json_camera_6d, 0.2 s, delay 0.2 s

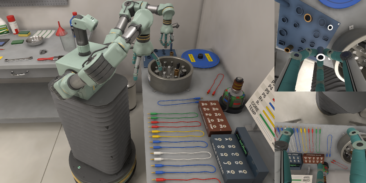R 29 -109 1006, 2 78 63, 45 -57 69, 142, tips 0 -82 147, 71 41 147, -71 41 147. L 209 -350 1531, 3 78 63, 83 34 -45, 17, tips 0 17 145, 13 -8 145, -14 -8 145. Base. Camera 1707, -2 -78 -63
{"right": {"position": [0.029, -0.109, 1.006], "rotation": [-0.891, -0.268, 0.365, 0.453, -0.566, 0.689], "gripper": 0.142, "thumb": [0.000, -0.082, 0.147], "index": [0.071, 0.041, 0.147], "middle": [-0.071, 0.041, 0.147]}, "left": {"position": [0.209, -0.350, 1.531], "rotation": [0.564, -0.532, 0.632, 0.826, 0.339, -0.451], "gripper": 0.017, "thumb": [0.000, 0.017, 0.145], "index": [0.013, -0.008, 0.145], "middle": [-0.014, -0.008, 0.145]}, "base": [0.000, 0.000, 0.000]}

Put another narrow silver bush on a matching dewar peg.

{"right": {"position": [0.029, -0.109, 1.006], "rotation": [-0.891, -0.268, 0.366, 0.453, -0.567, 0.688], "gripper": 0.142, "thumb": [0.000, -0.082, 0.147], "index": [0.071, 0.041, 0.147], "middle": [-0.071, 0.041, 0.147]}, "left": {"position": [0.213, -0.284, 1.447], "rotation": [0.542, -0.538, 0.645, 0.840, 0.324, -0.435], "gripper": 0.002, "thumb": [0.000, 0.000, 0.137], "index": [-0.007, 0.005, 0.132], "middle": [0.008, 0.004, 0.131]}, "base": [0.000, 0.000, 0.000]}
